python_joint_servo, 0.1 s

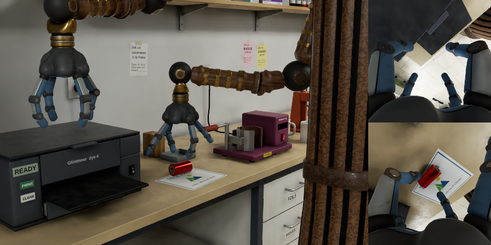R joints -28 11 -15 87 3 -97 -129, 493 109 89, 0 0 -100, -99 14 0, 67, tips 0 -43 178, 146 0 157, 0 44 179, -146 0 157. L joints -7 70 104 113 -66 -85 -19, 402 633 293, 0 0 -100, 0 -100 0, 113, tips 0 66 179, 66 0 179, 0 -66 179, -66 0 179. Torso joints 664. Camera -614 1271 494, 67 -72 -18, -73 -68 -1
right.servo_j([-0.487, 0.186, -0.260, 1.526, 0.045, -1.699, -2.254])
right.gripper.move(0.067)
right.move_thumb(0.000, -0.043, 0.178)
right.move_index(0.146, 0.000, 0.157)
right.move_middle(0.000, 0.044, 0.179)
right.move_ring(-0.146, 0.000, 0.157)
left.servo_j([-0.118, 1.219, 1.820, 1.966, -1.149, -1.491, -0.340])
left.gripper.move(0.113)
left.move_thumb(0.000, 0.066, 0.179)
left.move_index(0.066, 0.000, 0.179)
left.move_middle(0.000, -0.066, 0.179)
left.move_ring(-0.066, 0.000, 0.179)
torso.move(0.664)

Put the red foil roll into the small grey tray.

right.servo_j([-0.487, 0.185, -0.261, 1.517, 0.045, -1.688, -2.254])
right.move_thumb(0.000, -0.044, 0.178)
right.move_index(0.145, 0.000, 0.158)
right.move_middle(0.000, 0.045, 0.180)
right.move_ring(-0.146, 0.000, 0.158)
